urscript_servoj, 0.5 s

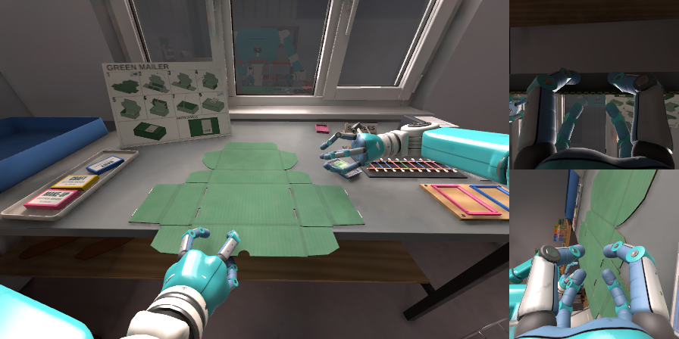R joints 45 22 -5 31 99 -89 106, 557 -193 810, 5 96 -26, -52 -20 -83, 35, tips 0 -24 123, 24 0 123, 0 24 123, -24 0 123. L joints 36 24 -96 115 -28 -96 54, 335 68 747, 85 -8 -52, -30 74 -60, 50, tips 0 31 123, 32 0 123, 0 -31 123, -32 0 123. Torso joints 432. Base. Head 0 35. Camera 165 0 1042, 82 0 -57, 0 -100 0
servoj([0.7835, 0.3772, -0.0833, 0.5461, 1.7344, -1.5456, 1.8447]) # right
rq_move(184) # right
set_thumb([0.000, -0.024, 0.123]) # right
set_index([0.024, 0.000, 0.123]) # right
set_middle([0.000, 0.024, 0.123]) # right
set_ring([-0.024, 0.000, 0.123]) # right
servoj([0.6296, 0.4146, -1.6690, 2.0045, -0.4822, -1.6777, 0.9395]) # left
rq_move(155) # left
set_thumb([0.000, 0.031, 0.123]) # left
set_index([0.032, 0.000, 0.123]) # left
set_middle([0.000, -0.031, 0.123]) # left
set_ring([-0.032, 0.000, 0.123]) # left
set_torso([0.432])
set_base([0.000, 0.000, 0.0000])
set_head([-0.0009, 0.6106])

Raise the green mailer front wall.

rq_move(183) # right
set_thumb([0.000, -0.025, 0.123]) # right
set_index([0.025, 0.000, 0.123]) # right
set_middle([0.000, 0.025, 0.123]) # right
set_ring([-0.025, 0.000, 0.123]) # right
servoj([0.6309, 0.4154, -1.6669, 2.0034, -0.4798, -1.6741, 0.9392]) # left
rq_move(179) # left
set_thumb([0.000, 0.025, 0.123]) # left
set_index([0.024, 0.000, 0.123]) # left
set_middle([0.000, -0.025, 0.123]) # left
set_ring([-0.025, 0.000, 0.123]) # left
